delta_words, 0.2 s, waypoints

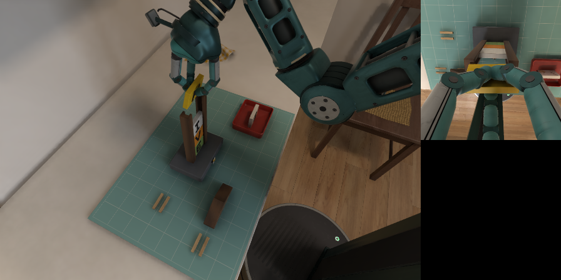R -42 363 387, -16 99 -1, 81 13 58, 4, tips 0 -5 152, 6 3 151, -17 10 152. Camera 664, 0 83 56, 100 -1 0

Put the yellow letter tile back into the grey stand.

R left 1 down 4 near 1 tipnear 1 open 29t500529479i468482470m535480472
